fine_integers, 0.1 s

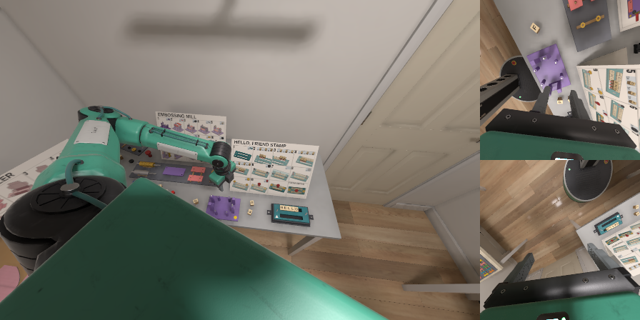R 406 -411 494, 0 0 -100, 0 100 0, 110. L 401 268 189, -1 0 -100, 99 -16 0, 40. Base. Head 29 52. Camera 121 36 822, 54 30 -78, 48 -88 0
40644,-41082,49410,6,-31397,-28,11000,40120,26823,18931,-23894,-20365,81,3998,0,0,0,5009,9004

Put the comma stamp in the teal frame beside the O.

40634,-41087,49412,6,-31385,-10,11000,38513,31788,18870,-24835,-19188,89,3998,-11,-14,-2,5004,9003
